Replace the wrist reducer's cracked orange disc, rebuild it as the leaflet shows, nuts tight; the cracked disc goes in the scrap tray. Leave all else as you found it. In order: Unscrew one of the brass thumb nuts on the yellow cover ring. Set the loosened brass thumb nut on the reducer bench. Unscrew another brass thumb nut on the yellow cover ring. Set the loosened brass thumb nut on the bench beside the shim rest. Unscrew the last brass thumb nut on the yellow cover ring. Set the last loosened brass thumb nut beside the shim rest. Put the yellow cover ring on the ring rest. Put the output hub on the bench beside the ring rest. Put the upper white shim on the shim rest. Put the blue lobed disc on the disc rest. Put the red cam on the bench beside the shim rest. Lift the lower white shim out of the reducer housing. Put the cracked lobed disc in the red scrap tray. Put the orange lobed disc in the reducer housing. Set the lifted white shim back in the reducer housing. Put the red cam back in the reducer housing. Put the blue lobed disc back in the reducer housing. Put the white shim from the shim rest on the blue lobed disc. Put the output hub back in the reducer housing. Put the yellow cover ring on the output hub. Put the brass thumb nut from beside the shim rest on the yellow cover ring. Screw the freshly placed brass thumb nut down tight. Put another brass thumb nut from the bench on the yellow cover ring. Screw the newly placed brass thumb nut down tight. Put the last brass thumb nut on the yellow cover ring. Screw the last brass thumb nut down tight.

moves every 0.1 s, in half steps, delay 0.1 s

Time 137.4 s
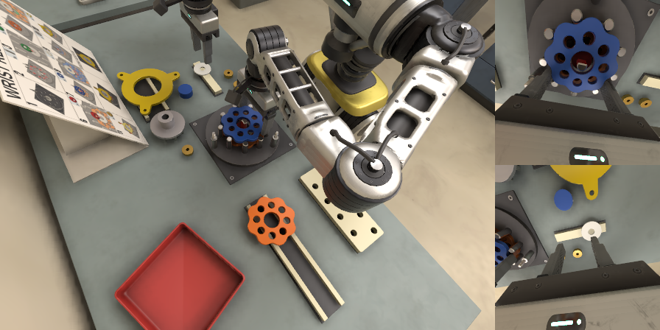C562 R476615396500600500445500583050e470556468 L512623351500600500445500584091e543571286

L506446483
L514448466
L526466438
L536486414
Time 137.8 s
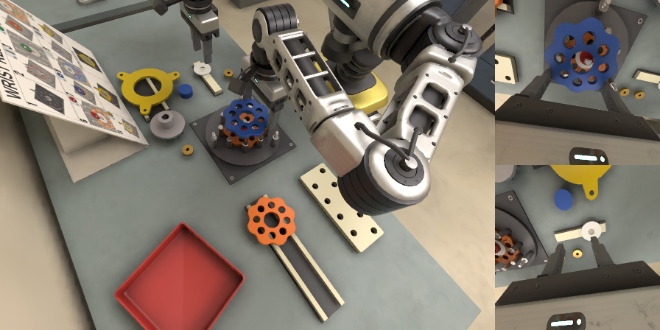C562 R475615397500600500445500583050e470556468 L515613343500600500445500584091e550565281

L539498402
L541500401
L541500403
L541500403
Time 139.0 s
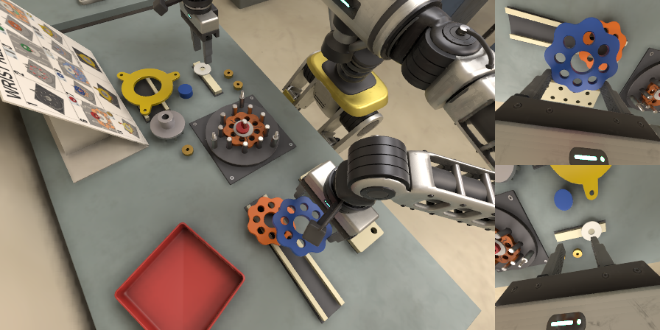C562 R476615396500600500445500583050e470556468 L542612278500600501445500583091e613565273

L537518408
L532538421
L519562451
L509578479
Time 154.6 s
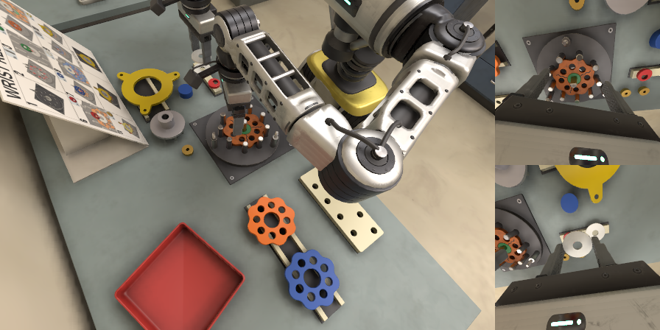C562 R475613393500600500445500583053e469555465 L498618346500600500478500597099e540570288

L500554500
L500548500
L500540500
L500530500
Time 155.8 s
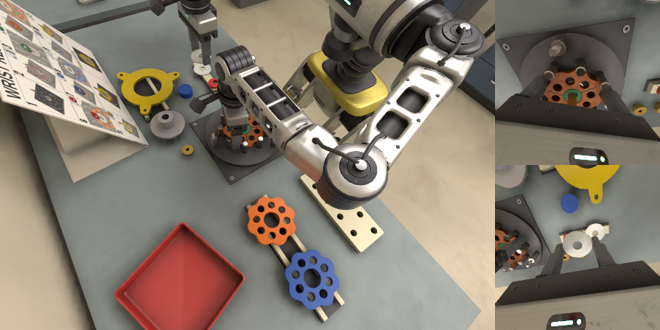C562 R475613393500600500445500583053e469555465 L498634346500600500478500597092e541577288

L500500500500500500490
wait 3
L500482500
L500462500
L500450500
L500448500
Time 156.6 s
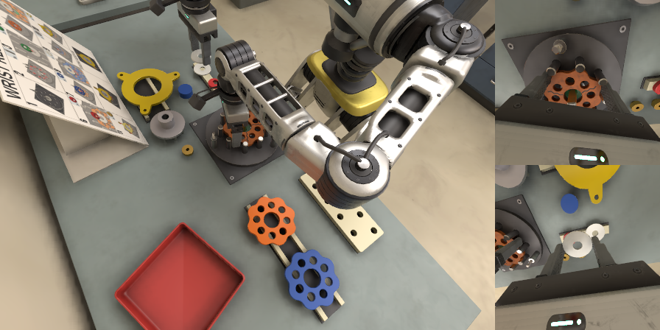C562 R475613393500600500445500583053e469555465 L498628346500600500478500597092e541573288

L500450500
L500452498500496500500
L500458492500478500500e500474498
L498466481500456500500e508478492
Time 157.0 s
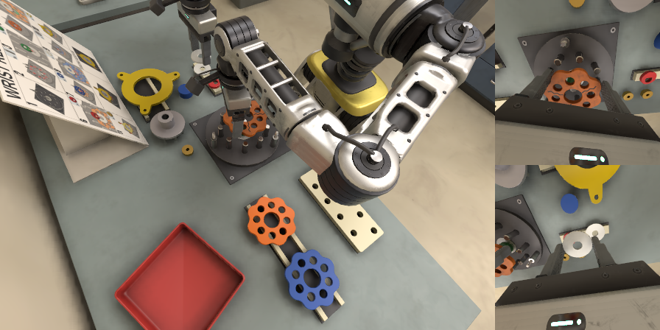C562 R475613393500600500445500583053e469555465 L498617346500600500474500597092e541568287

L493476466500440500500e516482485
L490486453500434500500
L491492442500432500500
L490496436500432500500
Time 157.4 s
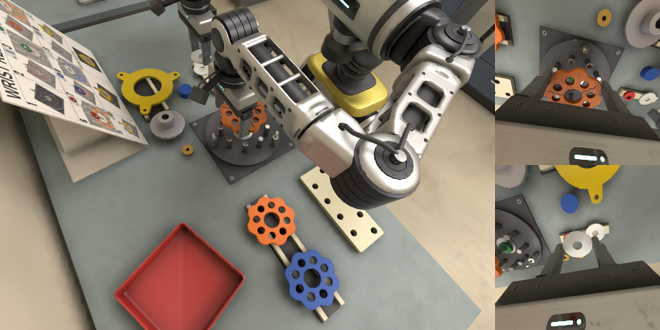C562 R475613393500600500445500583053e469556465 L496613337500600500434500575092e546565283

L488500436500434500500
L488500436500432500500
L490500436500432500500
L490500434500432500500
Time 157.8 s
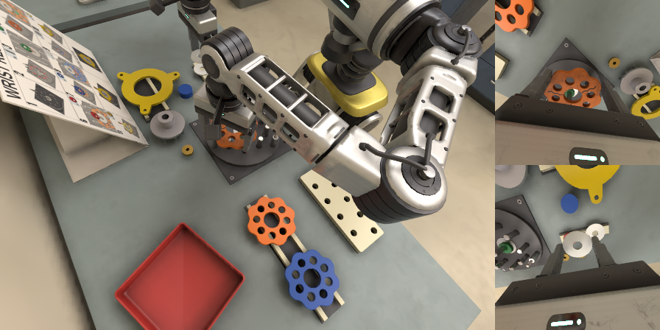C562 R475613393500600500445500583053e469556465 L494612323500600500405500531092e552566279

L488500434500432500500
L488500436500432500500
L490500436500432500500
L490500436500434500500
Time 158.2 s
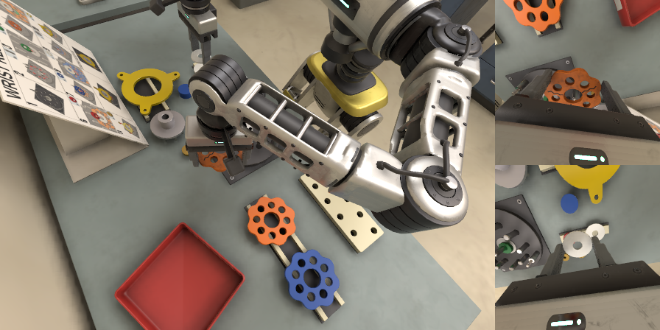C562 R475613393500600500445500583053e469556465 L491613308500600500402500479092e557566277

L488498436498434500500
L488498436498432500500
L490500436500432500500
L490500434500432502500
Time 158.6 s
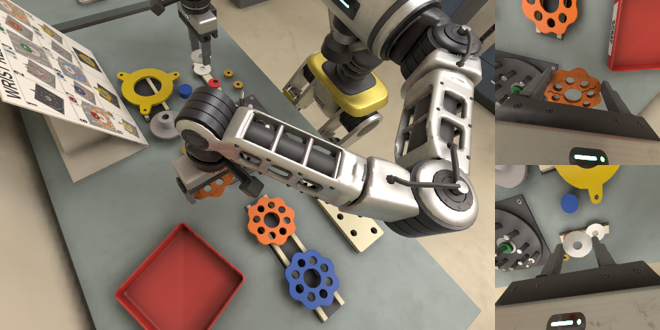C562 R475613393500600500445500583053e469556465 L489612294500600500426500433092e558566276

L488500434500432502500
L488498436500432500500
L490498438500432500500
L490500436498434500500
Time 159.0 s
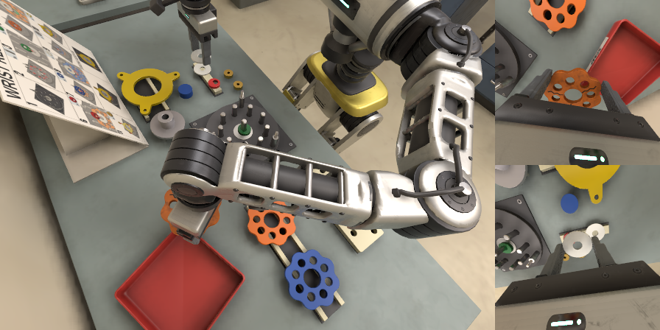C562 R475613393500600500445500583053e469556465 L486613279500600500471500404092e558566276

L488502436498434500500e488492506
L489504440500432502500e486494507
L491510449500432502500e484502507
L493520457498434500500e484506509
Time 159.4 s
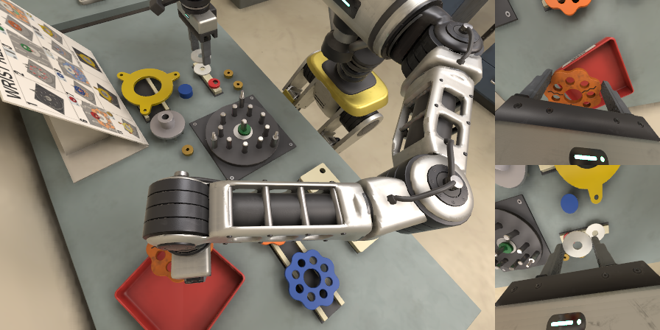C562 R475613393500600500445500583053e469556465 L484613266500600500523500403092e555565278

L494526474498444500500e490506506
L497528487500458502500
L499516496500476502500
L500504498
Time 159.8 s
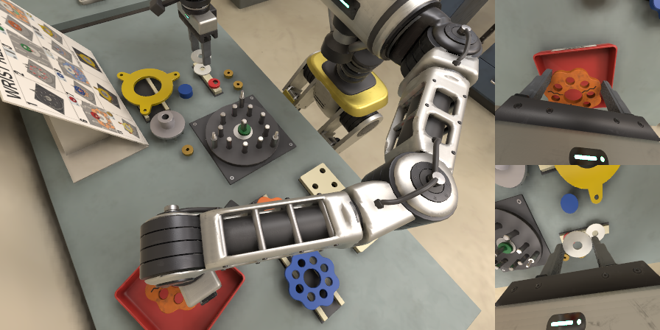C562 R475613393500600500445500583053e469556465 L483619260500600500558500418092e553567279

hold
hold
hold
L500520500
L500542500
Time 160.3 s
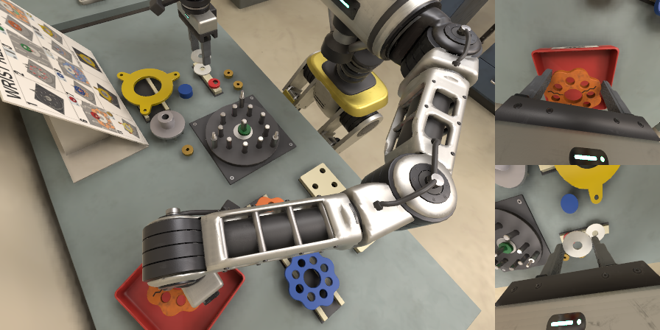C562 R475613393500600500445500583053e469556465 L483619260500600500559500419092e553568279

L500554500
L500556500
L500550500
L500540500
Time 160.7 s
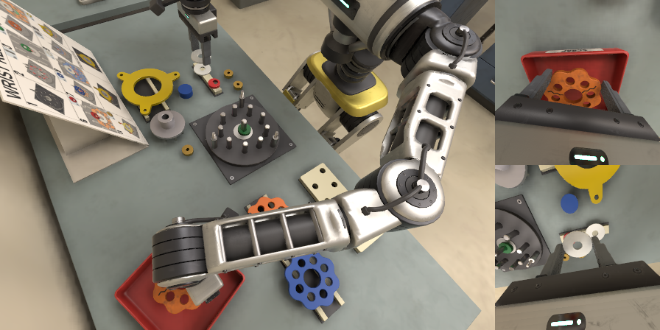C562 R475613393500600500445500583053e469556465 L483632260500600500559500419092e553573279

L500530500
L500522500
L500512500
L500504500
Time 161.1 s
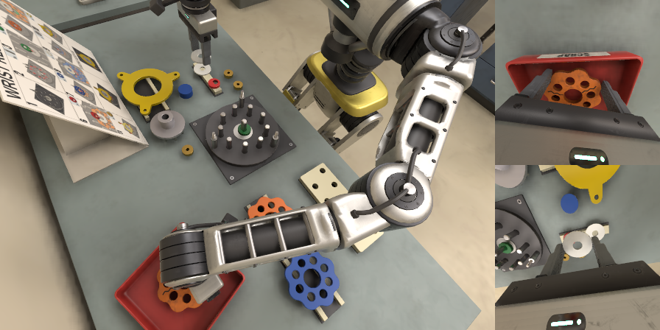C562 R475613393500600500445500583053e469556465 L483638260500600500559500419092e552575280

hold
hold
L500500500500500500510
L500500500500500500507
hold
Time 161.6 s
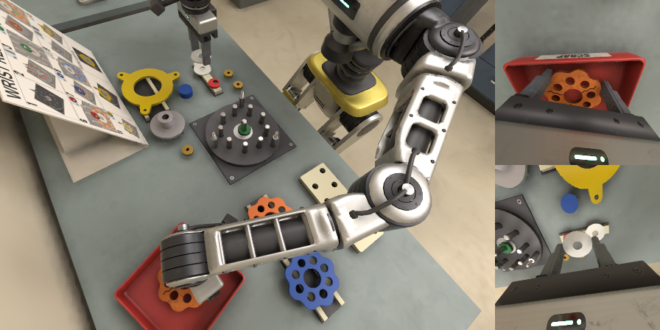C562 R475613393500600500445500583053e469556465 L483638260500600500559500419100e552575280

hold
L500488500
L500466500
L500448500500502500500
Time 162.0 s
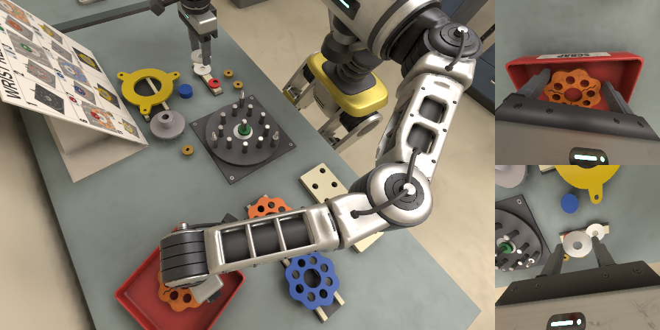C562 R475613393500600500445500583053e469556465 L483635260500600500559500419099e553574279

L500446500500506498500
L500448500500522498500
L500452500500548500500
L503456503500566500500
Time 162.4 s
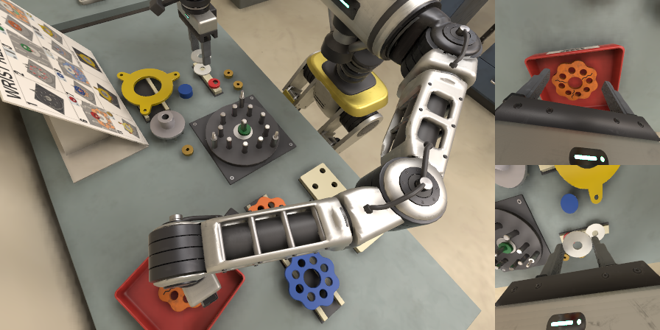C562 R475613393500600500445500583053e469556465 L483623260500600500542500409099e553569279

L507460506500572500500
L512466509500574500500
L520472513500576500500
L525480518500576500500
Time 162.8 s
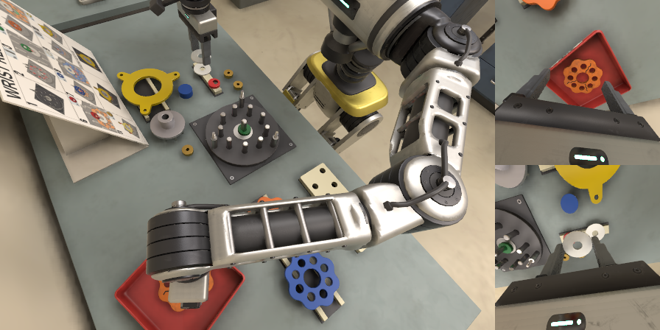C562 R475613393500600500445500583053e469556465 L486615262500600500486500401099e557565277

L528486521500574500500
L533492524500574498500
L539498527500574498500
L541500528502574500500
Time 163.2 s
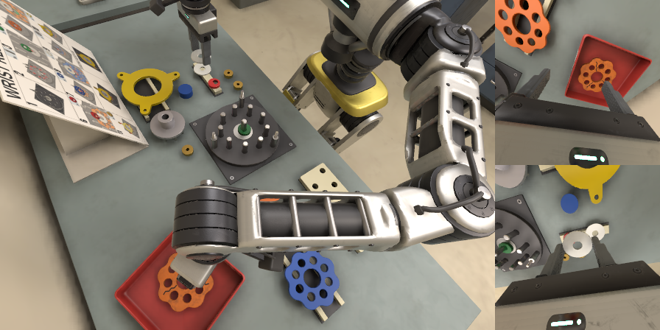C562 R475613393500600500445500583053e469556465 L493613268500600499434499425099e565565273

L541500528502576500500
L540500530500576498500
L542502530500574498500
L540502530500574500500
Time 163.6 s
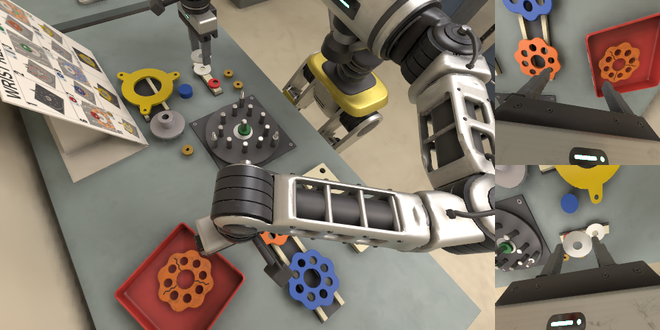C562 R475613393500600500445500583053e469556465 L502613274500600500404500473099e574566271

L539502527500574500500
L535506525500574498500e532496495
L532512522500576498500
L527518518500576498500
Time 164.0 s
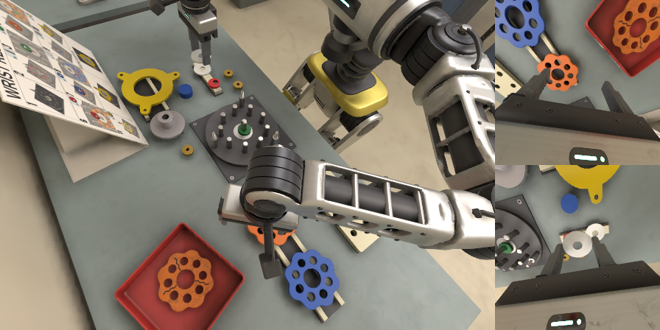C562 R475613393500600500445500583053e469555465 L510615280500600500405500531099e582566270

L519526515502574498500
L514532511502574500500
L509538506500574500500
L503540503500568500500
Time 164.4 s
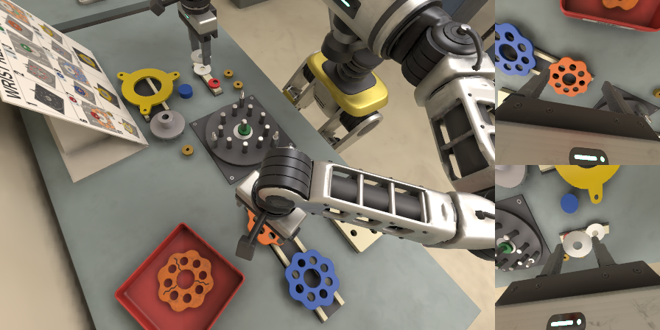C562 R475613393500600500445500583053e469556465 L514622282500600500437500577099e585568270

L502534502500554500500
L502522500500534500500
L500510500500516500500
hold
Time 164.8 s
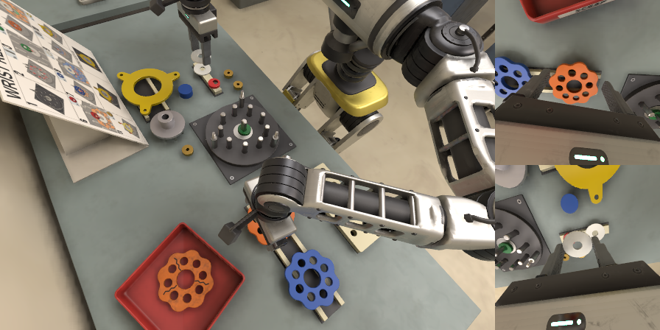C562 R475613393500600500445500583053e469556465 L514627283500600500461500592099e585570270

L500500500
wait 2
L500512502500498500500
L500526502
L500530502
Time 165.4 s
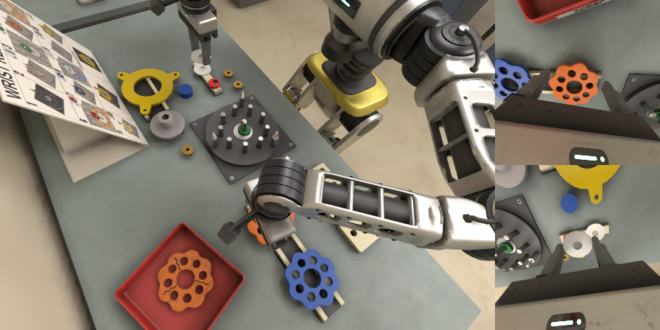C562 R475613393500600500445500583053e469556465 L514629283500600500461500592099e585571270

L500526502
L500522500
L498516500
L498508500
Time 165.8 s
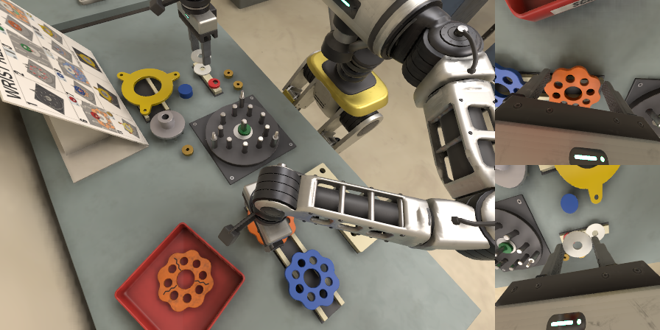C562 R475613393500600500445500583053e469556465 L514634283500600500461500592099e584572270

hold
hold
L502500500500500500460
L502500500500500500460
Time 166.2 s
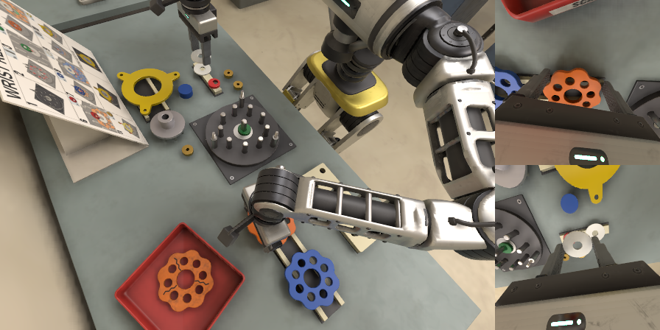C562 R475613393500600500445500583053e469556465 L514635283500600500461500592097e585573270

L500500500500500500460
L500500500500500500490
L500500500500500500490
L500500500500500500490
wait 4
L500478500e502486498
L500456500
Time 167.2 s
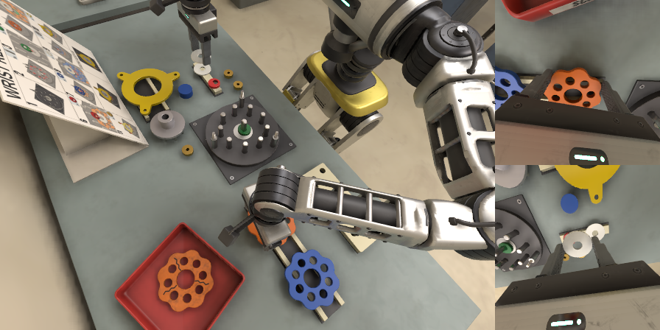C562 R475613393500600500445500583053e469555465 L514633283500600500461500592092e585571270

L500438500
L499430504
L493426521500504500500
L488430544500508500500
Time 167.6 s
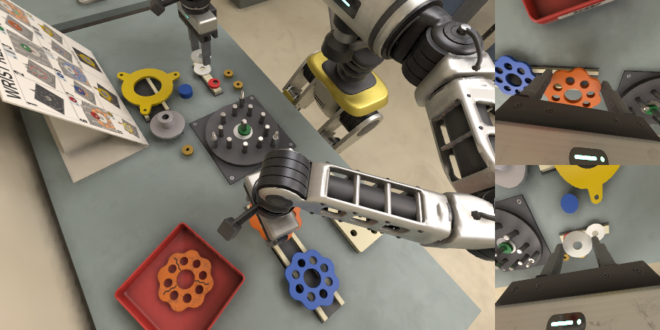C562 R475613393500600500445500583053e469555465 L513618285500600500462500592092e584567270

L482454572500508498500
L477482591500506498500
L474496597500506500500e436494510
L473498599500506500500e433494515
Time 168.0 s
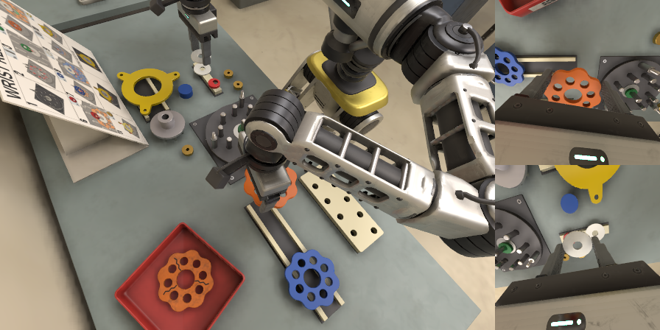C562 R475613393500600500445500583053e469556465 L509612303500600500467500594092e573565271

L475500599500506500500e430498521
L475500599502506500500e426498526
L473500599502506500500
L473500599500506500500
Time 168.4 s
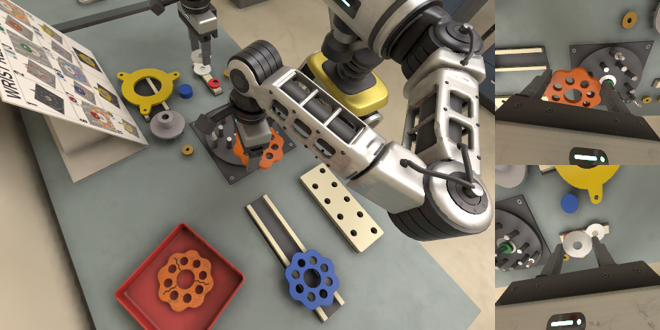C562 R475613393500600500445500583053e469555465 L503612325500600500471500596092e556565277

L476504597500506500500
L478510589502508500500
L483528564502506500500
L490544537500504500500
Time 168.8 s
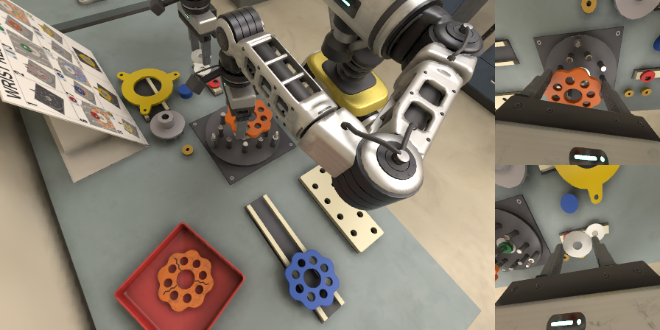C562 R475613393500600500445500583053e469555465 L498615344500600500476500597092e542566287

L496544516
L499530504
L502516498
hold
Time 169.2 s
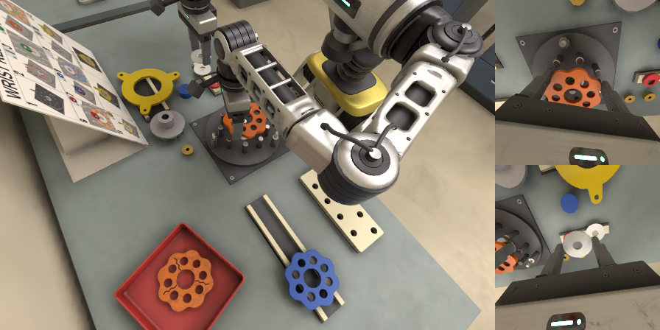C562 R475613393500600500445500583053e469555465 L498623346500600500476500597092e540570288

hold
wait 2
L498502500
L498506502
L500510502
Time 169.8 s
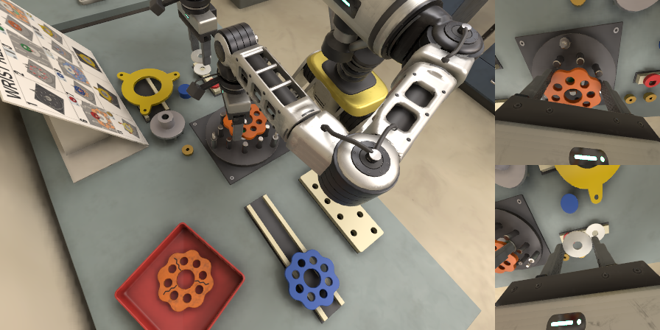C562 R475613393500600500445500583053e469555465 L498623346500600500476500597092e540570288

L500510500
L500510500
L500510500
L500510500
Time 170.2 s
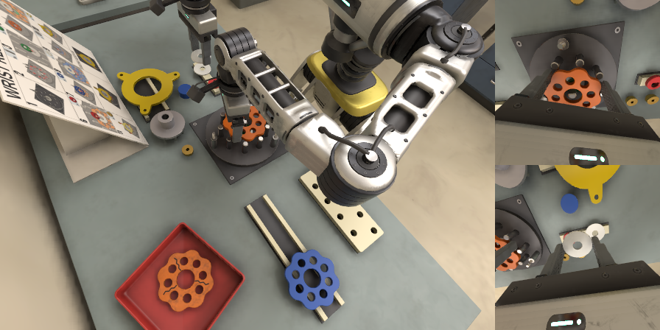C562 R475613393500600500445500583053e469555465 L498626346500600500476500597092e540571288

L500510500
L500510500
L500510500
L500510500
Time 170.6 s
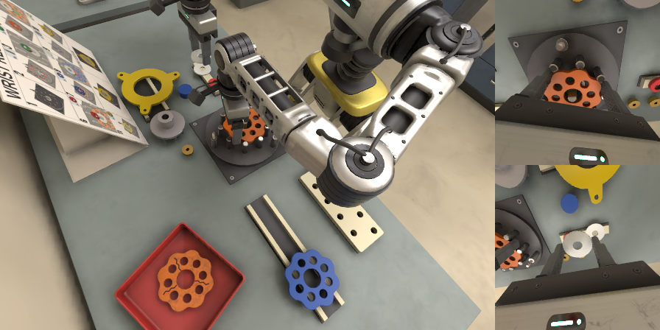C562 R475613393500600500445500583053e469555465 L498628346500600500477500597092e540573288

L500510500
L500510500
L500510500
L500510500
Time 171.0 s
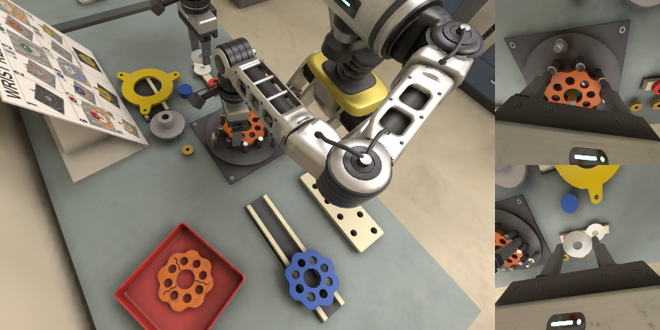C562 R475613393500600500445500583053e469555465 L498630346500600500477500597092e541574288

L500510500
L500510500
L500510500
L500508500
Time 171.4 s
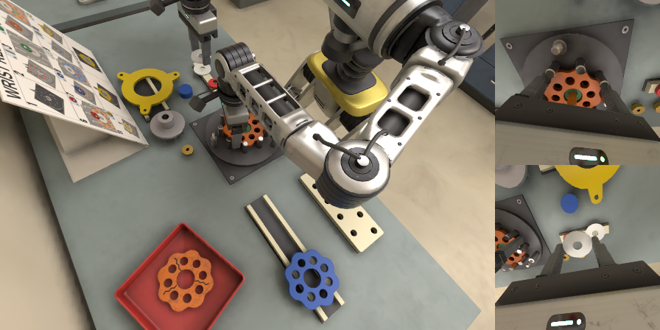C562 R475613393500600500445500583053e469555465 L498633346500600500477500597092e541575288

hold
hold
hold
L500500500500500500510
L500500500500500500507
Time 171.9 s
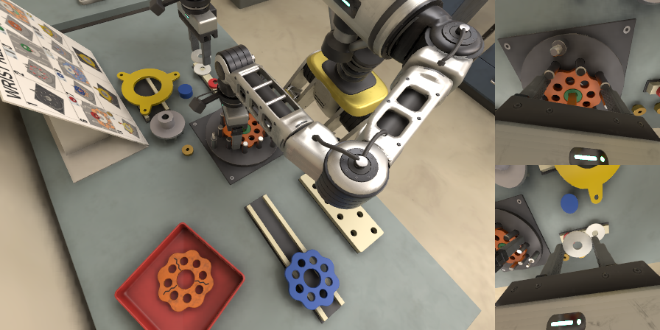C562 R475613393500600500445500583053e469555465 L498633346500600500477500597092e541575288

hold
hold
L500488500
L500466500
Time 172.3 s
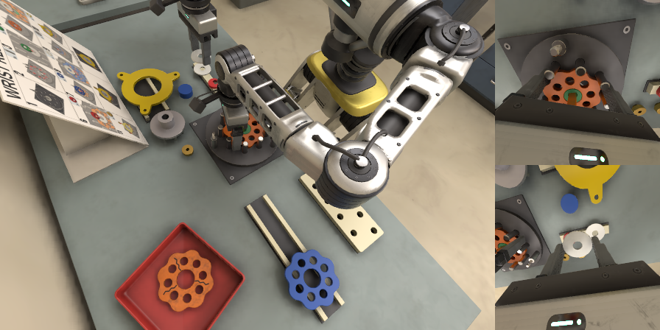C562 R475613393500600500445500583053e469555465 L498632346500600500477500597099e541575288

L500448500
L500438500
L509436488500498500500
L522438466500494500500
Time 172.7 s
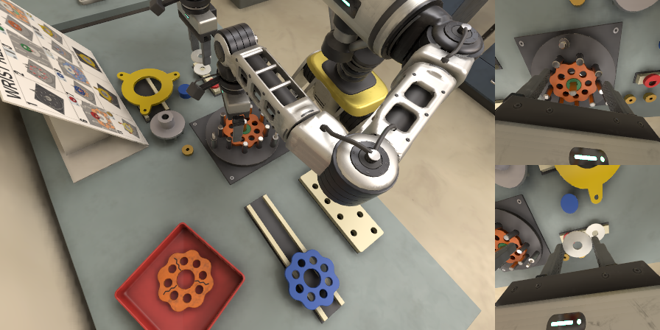C562 R475613393500600500445500583053e469555465 L498619345500600500476500597099e541568287

L534454440500490500500
L545478422500490500500
R509500490 L553494414500490500500
R521500472 L555500412500490498500e597494452
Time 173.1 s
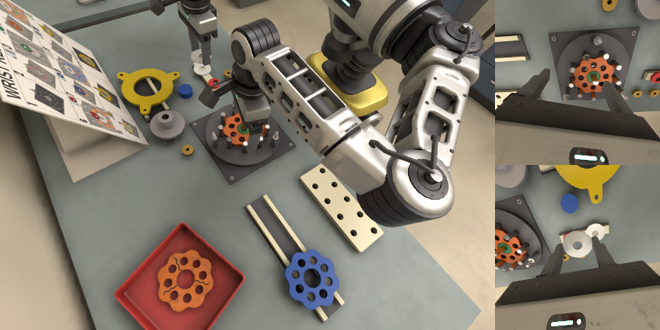C562 R476613392500600500445500583053e468555464 L508613329499600500469500595099e557566277

R534500448 L553502412500492498500
R545498430 L551500411500492500500
R553500420 L553500412500490500500
R556500418e498488401 L553502412498490498500
